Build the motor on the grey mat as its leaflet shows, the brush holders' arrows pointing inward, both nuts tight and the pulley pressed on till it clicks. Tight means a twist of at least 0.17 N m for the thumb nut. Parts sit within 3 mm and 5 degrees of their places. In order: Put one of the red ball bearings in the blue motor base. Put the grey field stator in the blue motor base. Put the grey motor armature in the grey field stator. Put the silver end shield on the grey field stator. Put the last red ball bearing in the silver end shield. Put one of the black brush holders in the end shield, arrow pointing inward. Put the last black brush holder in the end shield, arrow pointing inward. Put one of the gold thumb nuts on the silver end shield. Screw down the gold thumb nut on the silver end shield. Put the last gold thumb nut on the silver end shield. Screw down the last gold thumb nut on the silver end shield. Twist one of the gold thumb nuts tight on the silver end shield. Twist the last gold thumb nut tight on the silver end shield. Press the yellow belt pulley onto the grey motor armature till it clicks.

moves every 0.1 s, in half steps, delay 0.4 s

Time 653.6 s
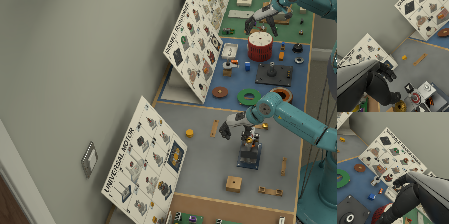C546 R567806652500600500403500526096t515488623i521606624m504606625e653793659 L530822526500600501597501475036t513475623i524424625m506423626e611780475

L490502466t493508501
L478502474t491504500
L469500485t491497500
L470500501t493492499
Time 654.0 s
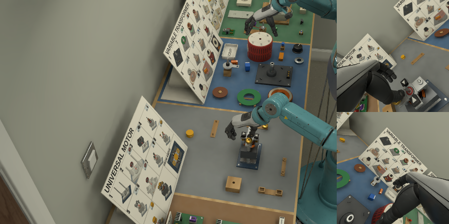C546 R567806652500600500403500526096t515488623i521606624m504606625e653793659 L534822525500600501597501475040t522478624i524424625m506423626e615779472

L475498514t497489499
L488500525t500490499
L496498531t504491500
L510500530t507494500
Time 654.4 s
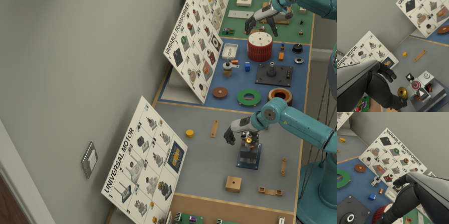C546 R567806652500600500403500526096t515488623i521606624m504606625e653793659 L532823520500600501597500475054t514493625i524424625m506423626e614778470

L521500524t508498501
L521502513t508502501
L513502505t506505501
Lt504507501
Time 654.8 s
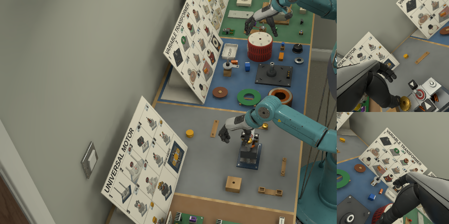C546 R567806652500600500403500526096t515488623i521606624m504606625e653793659 L528822523500600500597500475042t507480623i524424625m506423626e611779474

Lt502506501
Lt500506501
Lt498505500
hold
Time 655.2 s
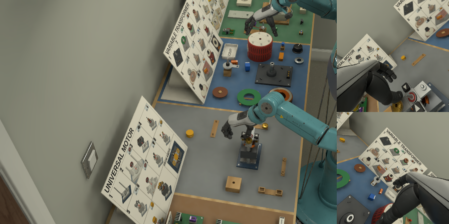C546 R567806652500600500403500526096t515488623i521606624m504606625e653793659 L531822527500600501597500475038t517477624i524424625m506423626e612781475

Lt497502500
Lt497501500
L508500497t496501500
L516500492t496501500
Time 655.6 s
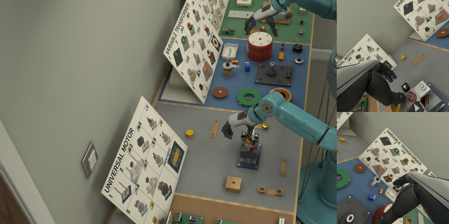C546 R567806652500600500403500526096t515488623i521606624m504606625e653793659 L531822527500600501597500475044t519483625i524424625m506423626e612781475

L518500482t495501500
L513500473
L502502468t494502500
L490500466t492501500
L477500471t491497499
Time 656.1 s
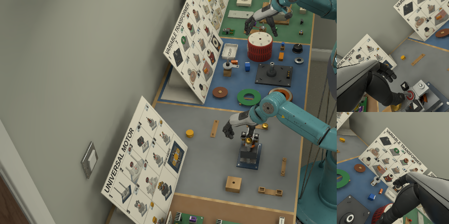C546 R567806652500600500403500526096t515488623i521606624m504606625e653793659 L533822527500600501597501475043t518482624i524424625m506423626e613780474

L469500485t492493499
L471500503t497492499
L479500515t501495500
L488500523t504498500
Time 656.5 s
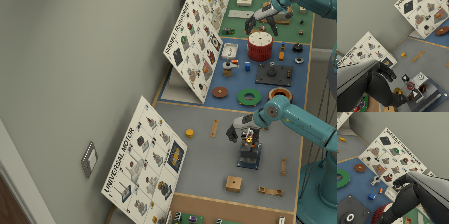C546 R567806652500600500403500526096t515488623i521606624m504606625e653793659 L535822522500600501597500476051t517490625i524424625m506423626e616778470

L498500527t505499500
L510500528t507501500
L522500526t508502501
L529502514t508505501
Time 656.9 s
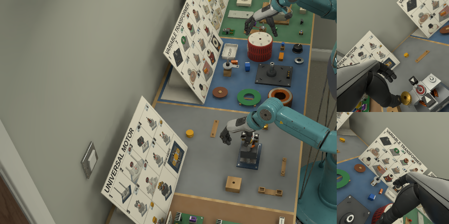C546 R567806652500600500403500526096t515488623i521606624m504606625e653793659 L529823521500600501597500475043t510482624i524424625m506423626e612778472

L530504499t505507501
L523502486t502507501
L515502478t499506501
L505502472t497504501
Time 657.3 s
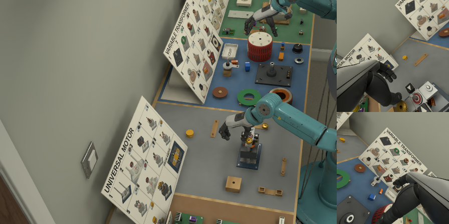C546 R567806652500600500403500526096t515488623i521606624m504606625e653793659 L529822526499600501597501475038t514477623i524424625m506423626e611780475

L493500469t494503500
L481500473t492501500
L473500481t491496499
L469500496t492491499
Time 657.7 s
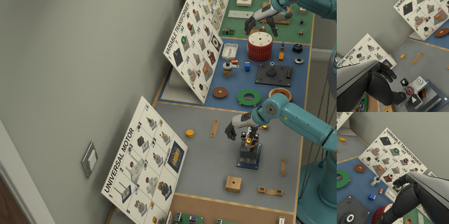C546 R567806652500600500403500526096t515488623i521606624m504606625e653793659 L534822525500600501597501475044t522483625i524424625m506423626e615780472

L471500512t495489499
L481500525t499491499
L495500528t502494500
L508500527t504497500
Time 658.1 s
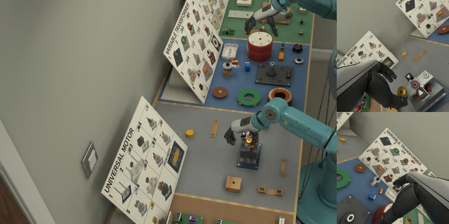C546 R567806652500600500403500526096t515488623i521606624m504606625e653793659 L533823520500600501597500476054t516492625i524424625m506423626e615778470

L517500526t506500501
L526502517t506503501
L531504504t506506501
L526502489t503507501
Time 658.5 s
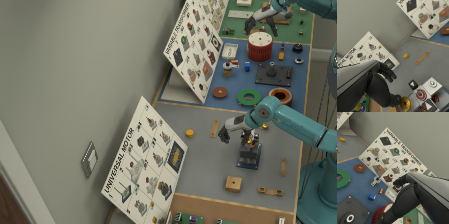C546 R567806652500600500403500526096t515488623i521606624m504606625e653793659 L528823523500600500597500475041t509480623i524424625m506423626e611779474

L521502476t501509501
L508502469t498509501
L496502466t495508501
L492502473t492505500
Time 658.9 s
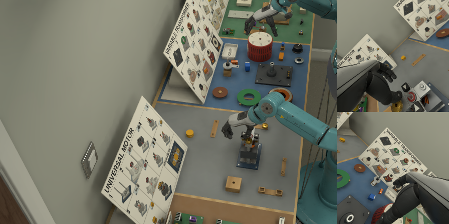C546 R567806652500600500403500526096t515488623i521606624m504606625e653793659 L532822527500600501597501475037t516475624i524424625m506423626e613780474

Lt491499500
Lt491495499
Lt495493499
Lt497492499
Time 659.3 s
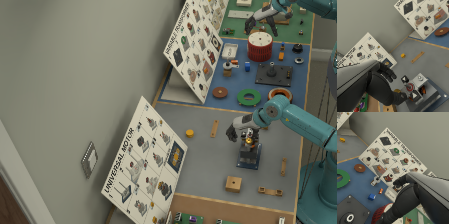C546 R567806652500600500403500526096t515488623i521606624m504606625e653793659 L535823523500600501597500475048t523487625i524424625m506423626e616778471

L494498498t499492500
L490498494t501492500
L487500495t503492500
L488500497t504493500
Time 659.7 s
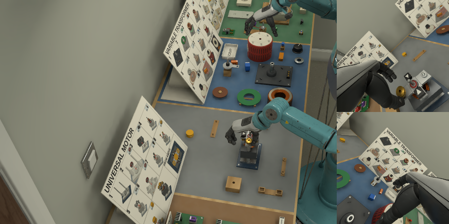C546 R567806652500600500403500526096t515488623i521606624m504606625e653793659 L534823521500600501597500475050t512489624i524424625m506423626e616778470

L489500500t505495500
L488500502
L490500504t505498500
L491500507
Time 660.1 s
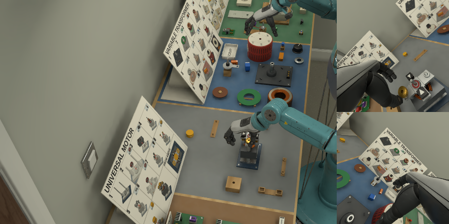C546 R567806652500600500403500526096t515488623i521606624m504606625e653793659 L532823519500600501597500475044t511483624i524424625m506423626e615777470

L492502510t505500500
L494502510
L495500511t504501500
L497500514t504502500
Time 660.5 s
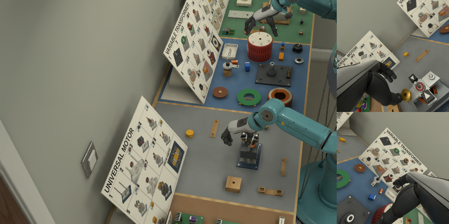C546 R567806652500600500403500526096t515488623i521606624m504606625e653793659 L530823519500600501597501475041t513480624i524424625m506423626e613777471

L498500514t505503500
L501502513t505504500
L504502512
L506502511t503505501
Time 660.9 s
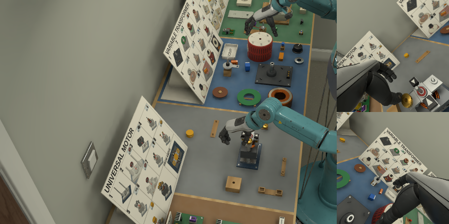C546 R567806652500600500403500526096t515488623i521606624m504606625e653793659 L528823521500600501597500475040t514479624i524424625m506423626e611778472

L508502512t502506501
L511502511
L511502509t502506501
L512502507t500506500
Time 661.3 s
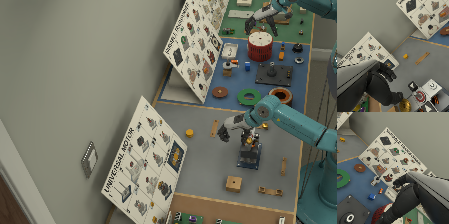C546 R567806652500600500403500526096t515488623i521606624m504606625e653793659 L528823524500600501597501475040t516479624i524424625m506423626e610779474

L511502505
L512502503t498505500
L513502501t497504500
L509500499t496504500
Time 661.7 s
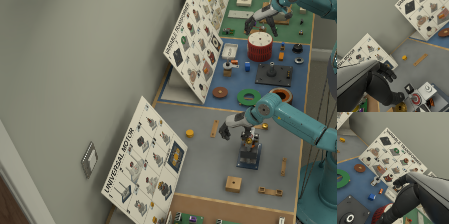C546 R567806652500600500403500526096t515488623i521606624m504606625e653793659 L529822526500600501597501475042t518481624i524424625m506423626e611780475

L505500498t496503500
Lt496501500
hold
Lt496500500
